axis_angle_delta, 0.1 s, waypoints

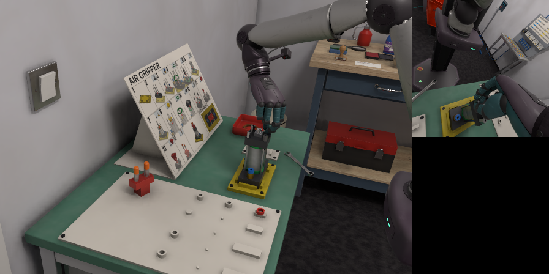R 471 -63 150, 0 0 -100, -71 71 0, 5, tips 15 35 125, 24 55 125, 6 56 126, -10 40 66, -21 39 60. Base. Camera 344 881 588, 27 -85 -46, -94 -33 6

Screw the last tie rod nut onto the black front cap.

position: 0.0 0.0 0.0; rotation: 0.94 0.34 -0.06 0.5; gripper: 0.0; thumb: 0.0 1.1 -0.3; index: -0.2 -0.4 -0.2; middle: -0.1 -0.4 -0.2; ring: 0.0 0.0 -0.3; little: 0.0 0.0 -0.3
base: 0.0 0.0 0.0
